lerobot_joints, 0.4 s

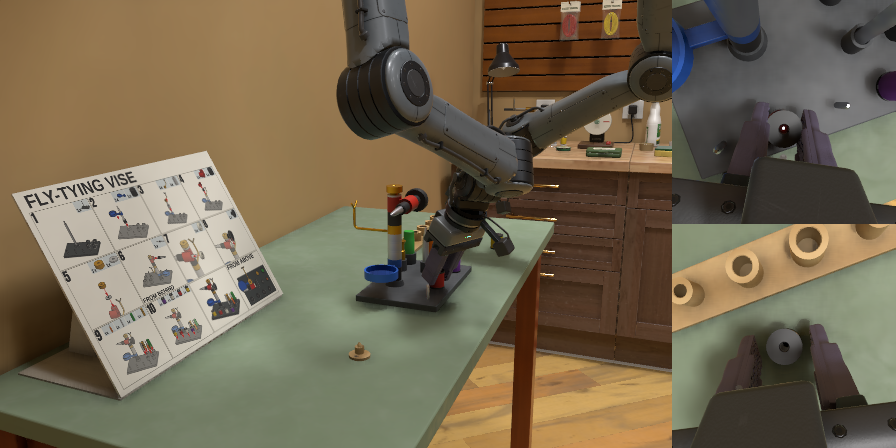R joints 12 24 -46 73 -21 -33 33, 463 -124 32, 39 27 -88, 58 -82 0, 42. L joints -23 8 -62 88 64 -40 22, 177 55 44, 45 13 -88, 29 -96 0, 26. Torso joints 706. Base. Camera -839 594 424, 92 -32 -24, -33 -94 -3
{"right_j1.pos": 12.1, "right_j2.pos": 23.7, "right_j3.pos": -45.5, "right_j4.pos": 73.2, "right_j5.pos": -21.3, "right_j6.pos": -33.5, "right_j7.pos": 32.8, "right_grip.pos": 45, "left_j1.pos": -23.0, "left_j2.pos": 8.0, "left_j3.pos": -62.2, "left_j4.pos": 87.9, "left_j5.pos": 63.9, "left_j6.pos": -39.7, "left_j7.pos": 21.7, "left_grip.pos": 27, "t1.pos": 706.4, "forward.pos": 0.0, "left.pos": 0.0, "turn_left.pos": 0.0}

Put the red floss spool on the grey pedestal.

{"right_j1.pos": 12.1, "right_j2.pos": 23.7, "right_j3.pos": -45.5, "right_j4.pos": 73.2, "right_j5.pos": -21.3, "right_j6.pos": -33.5, "right_j7.pos": 32.8, "right_grip.pos": 45, "left_j1.pos": -23.0, "left_j2.pos": 7.9, "left_j3.pos": -62.0, "left_j4.pos": 87.4, "left_j5.pos": 63.4, "left_j6.pos": -39.5, "left_j7.pos": 22.2, "left_grip.pos": 47, "t1.pos": 706.4, "forward.pos": 0.0, "left.pos": 0.0, "turn_left.pos": 0.0}
